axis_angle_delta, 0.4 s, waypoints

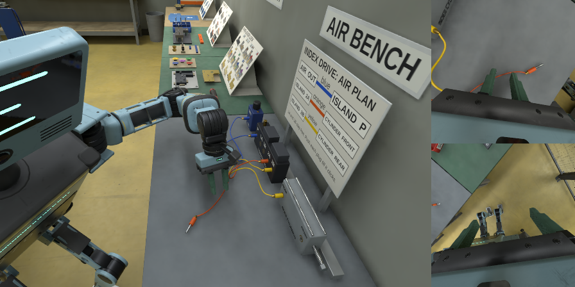R 426 -259 378, 0 0 -100, 0 -100 0, 110. L 495 322 95, 25 -22 -94, -67 -74 0, 31. Base. Camera 653 -138 672, -28 72 -64, 92 39 4

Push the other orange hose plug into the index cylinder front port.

right position: 0.0 0.0 0.0
left position: -2.5 -7.5 -0.6; rotation: -0.01 0.00 -1.00 25.4
base: 0.0 0.0 0.0
